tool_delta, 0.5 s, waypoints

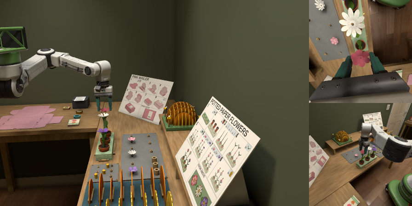R -280 465 1451, 0 100 0, -100 0 -8, 52. Base. Camera 1445, 0 29 96, 100 1 0

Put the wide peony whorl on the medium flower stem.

R500500512500500501499 B500500500
